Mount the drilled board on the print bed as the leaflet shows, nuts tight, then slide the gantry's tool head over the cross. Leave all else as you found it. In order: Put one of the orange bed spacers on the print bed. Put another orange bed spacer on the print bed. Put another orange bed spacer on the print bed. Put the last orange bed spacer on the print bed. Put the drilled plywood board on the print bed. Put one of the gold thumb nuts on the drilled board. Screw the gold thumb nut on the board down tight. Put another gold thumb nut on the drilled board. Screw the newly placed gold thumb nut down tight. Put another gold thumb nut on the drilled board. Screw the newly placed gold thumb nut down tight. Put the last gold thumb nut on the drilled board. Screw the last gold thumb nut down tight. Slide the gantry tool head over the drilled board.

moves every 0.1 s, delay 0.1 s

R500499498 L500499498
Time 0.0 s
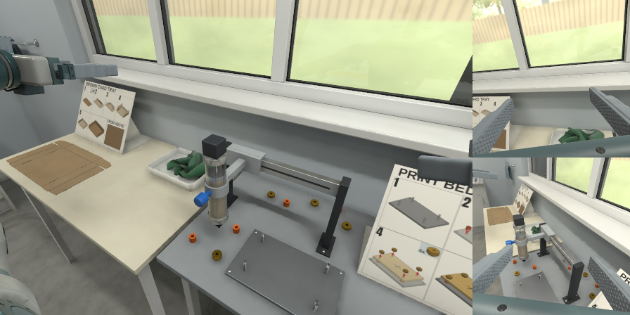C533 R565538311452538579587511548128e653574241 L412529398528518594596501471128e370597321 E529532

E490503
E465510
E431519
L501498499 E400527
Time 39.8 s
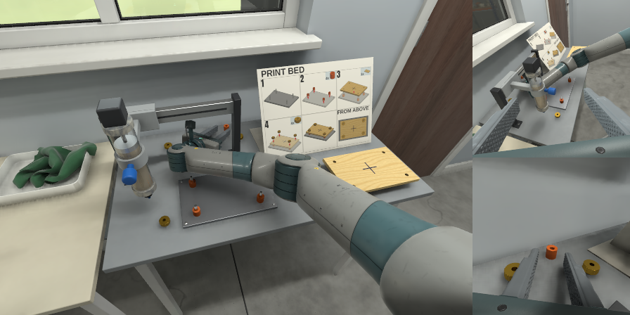C544 R487638432542527587590500457043e535603340 L406547297571544555562500421110e339587216 E486544

R505500507
R509501514
R512501520
R512501520
R509500515501499500500
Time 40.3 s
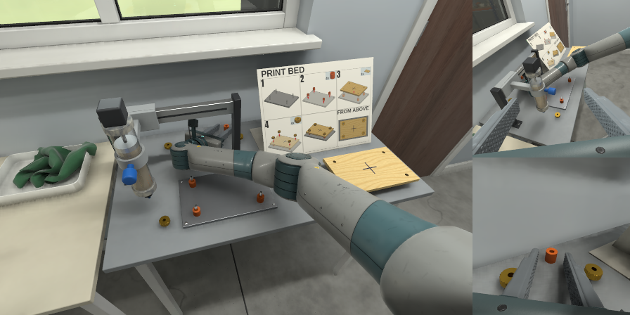C544 R489639436542527587590500457043e536603340 L406547297571544555562500421110e339587216 E486544

R506499509
hold
hold
hold
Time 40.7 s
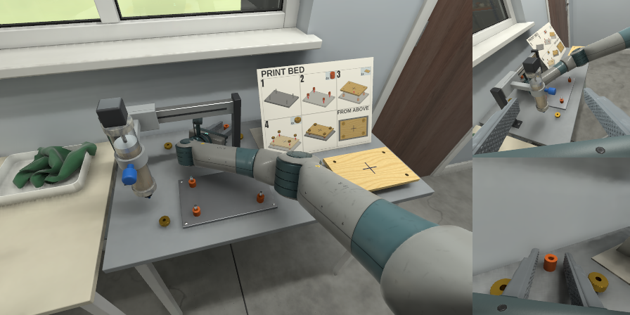C544 R491639440541526587590500457043e536602341 L406547297571544555562500421110e339587216 E486544

R501499499500500500460
R501499499500500500460
R501499499500500500475
hold
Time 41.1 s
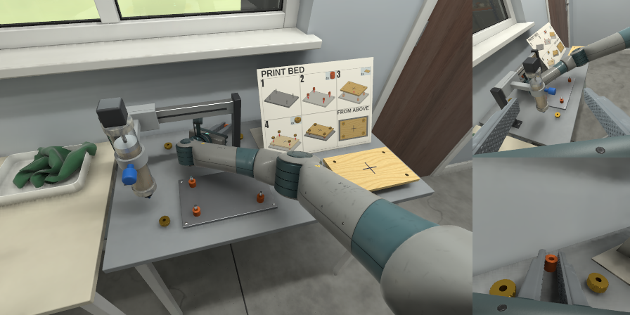C544 R491639440541526587590500457019e536602341 L406547297571544555562500421110e339587216 E486544

hold
R501497499
R501496499
R501495500
R501496500
hold
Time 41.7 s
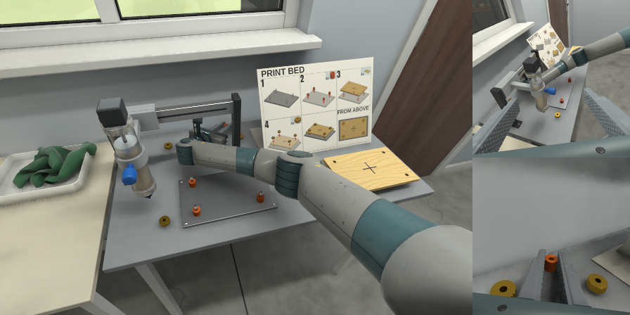C544 R491638440541526587590500457019e536602341 L406547297571544555562500421110e339587216 E486544

R501498499
hold
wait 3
R497497487500498501500
R492495474500495501500
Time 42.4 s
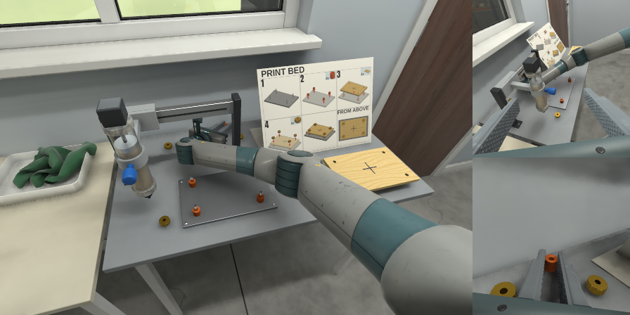C544 R491638440541526587590500457019e536602341 L406547297571544555562500421110e339587216 E486544

R488491460501489502500
R487488453502484502500
R487486448503480502500
R488484446503477502500e553503501
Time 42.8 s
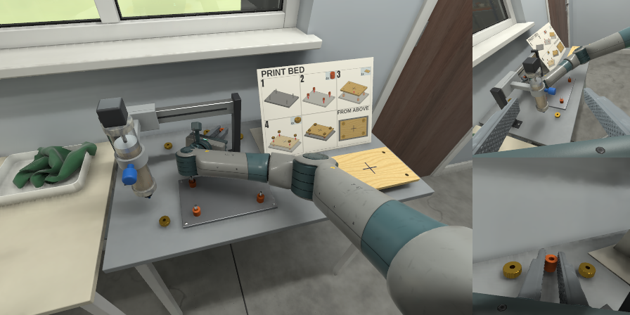C544 R486635427528526592595503470019e546604341 L406547297571544555562500421110e339587216 E486544

R489481445502476503500e552498501
R490478445501476504500e550494501
R493475446499477505500
R496475448497477505500
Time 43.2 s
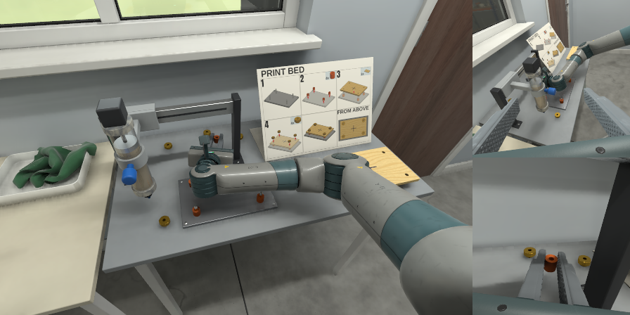C544 R482629409501525597600507497019e564604342 L405547297571544555562500421110e339587216 E486544

R503477451496476505500
R511482454497476505500
R520487458498476505500
R528491461500476504500
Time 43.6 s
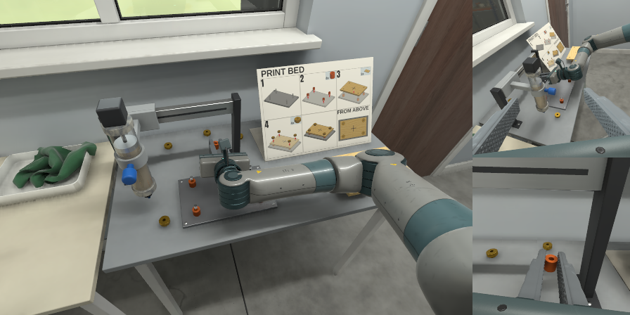C544 R483622392473528592596513524019e583600341 L405547297571544555562500421110e339587216 E486544

R536493467501475501500
R541494472503475498500
R544493479504476495500
R543495483505477493500
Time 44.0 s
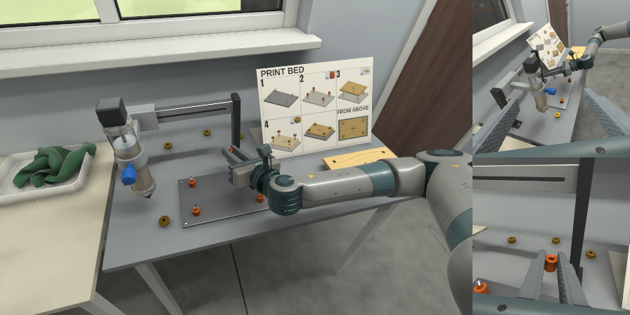C544 R494620382449526582586513550019e610593332 L405546297571544555562500421110e339587216 E486544

R539501488506480493500
R533510491506483493500
R521510495504489495500
R511506497
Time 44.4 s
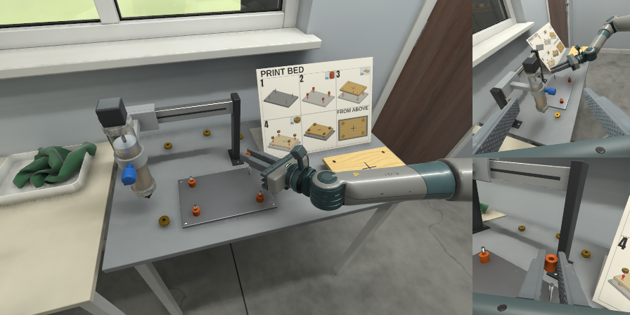C544 R507621378434526570573502568019e631582320 L405546297571544555562500421110e338587216 E486544

hold
hold
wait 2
R501503499
R501506499
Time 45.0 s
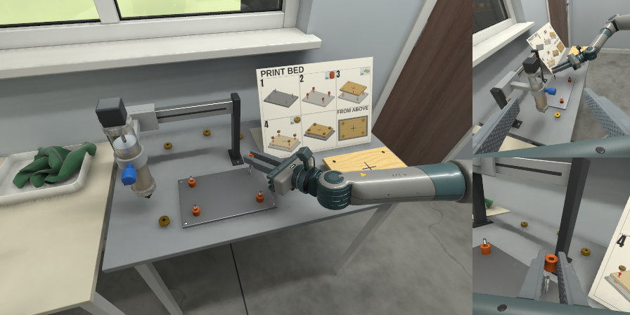C544 R508622378432527569571501570019e634580317 L405546297571544555562500421110e338587216 E486544

R501508499501500500500
R500508499
R500507499
R500507499
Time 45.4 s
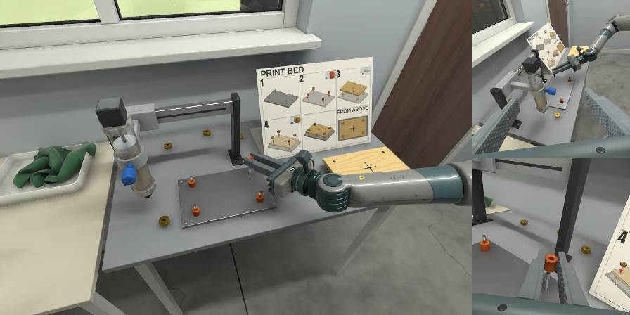C544 R508624378432526569571500570019e634582316 L405546297571544555562500421110e338587216 E486544

R501505499
R501505500
R501505500
R500506499e498501502
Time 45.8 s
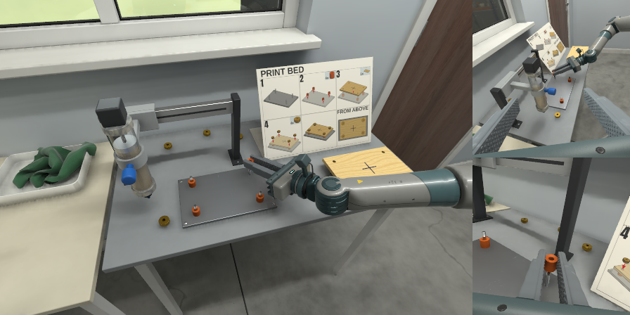C544 R508626378432526569571500570019e634583316 L405546297571544555562500421110e338587216 E486544

R500509499
R500514500
R501516500
R501516499
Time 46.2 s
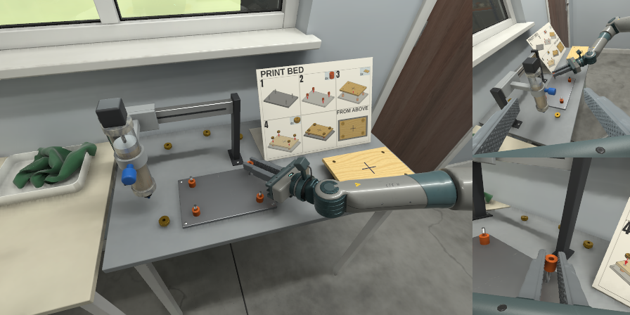C544 R508630378432526569571500570019e633585316 L405547297571544555562500421110e338587216 E486544

R500514500
R500512500
R500508500
R500506500
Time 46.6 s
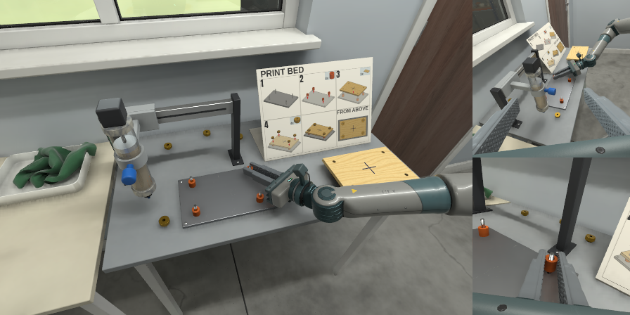C544 R508635378432526569571500570019e632588316 L405547297571544555562500421110e338587216 E486544

R500504500
R500502500500500500516
hold
hold
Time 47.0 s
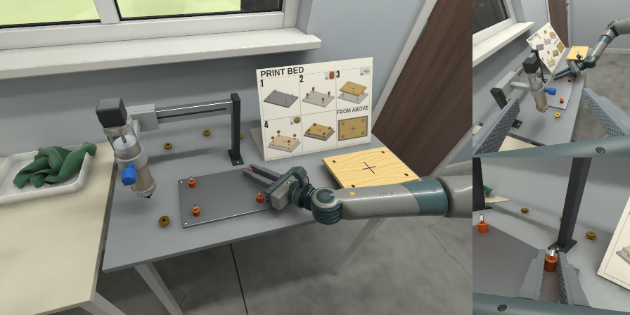C544 R508637378432526569571500570034e632589315 L405547297571544555562500421110e338587216 E486544

hold
hold
hold
R513496489500500501500
R525492480499501503500
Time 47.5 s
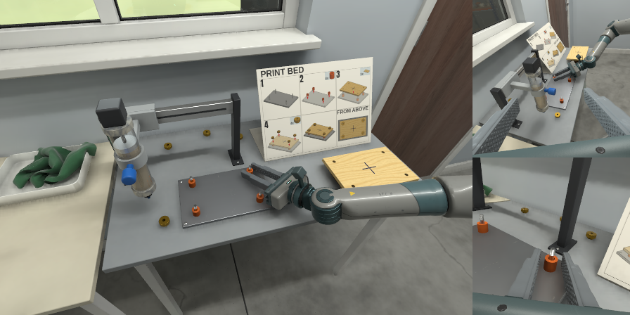C544 R508637378432526569571500570035e632589315 L405547297571544555562500421110e338587216 E486544

R539484474498504508500
R546476477497507513500
R546471484496509517500
R543470491496510519500
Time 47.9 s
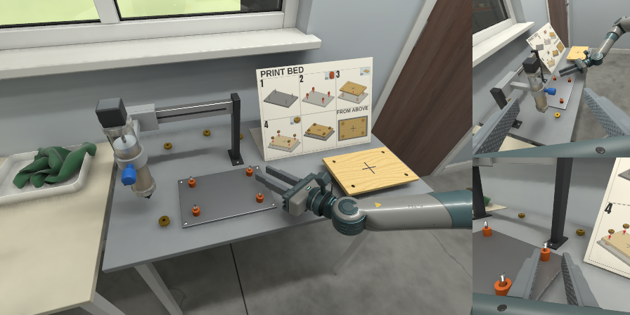C544 R519633371433523571574507567035e641586306 L405547297571544555562500421110e338587216 E486544

R540471495495510520500
R539473497495509521500
R540476496495509522500
R540480495495508522500
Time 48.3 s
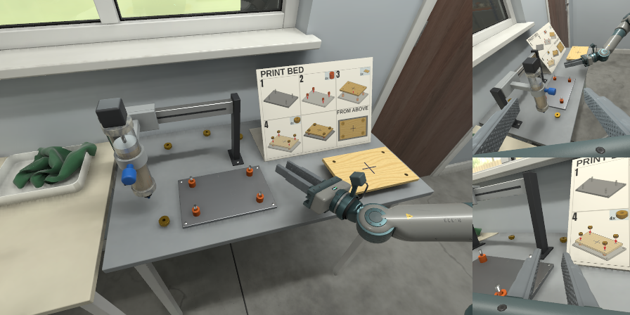C544 R535622369438512578577530556035e649580295 L405547297571544555562500421110e338587216 E486544

R540484493494508522500
R541488491494508522492
R542492490493508522500
R543495488493508521500
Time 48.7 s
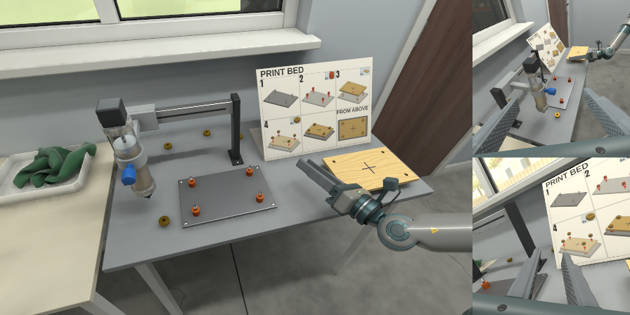C544 R548617366444503583571553546035e654573287 L405547297571544555562500421110e338587216 E486544

R545497487493508521500
R547498485492508521500
R549499483492507521500
R552500481492507521500
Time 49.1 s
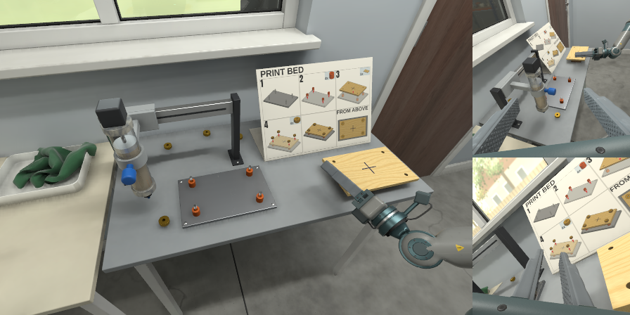C544 R564616362452498588559573534027e658566281 L405547297571544555562500421110e338587216 E486544

R554501480492508521500
R555503480492508521500
R556506480491508521500
R555509481491508521500
